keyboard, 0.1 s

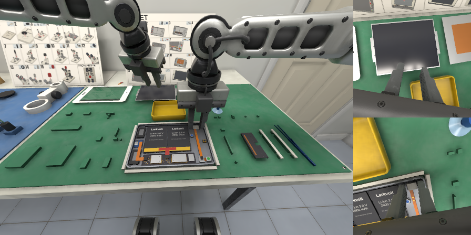R 57 240 244, 1 100 -1, 100 -1 4, 22. L -81 181 389, 12 91 41, 96 0 -29, 30. Base. Head 0 41. Camera 259, 0 66 75, 100 0 0

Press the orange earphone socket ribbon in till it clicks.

R> s11
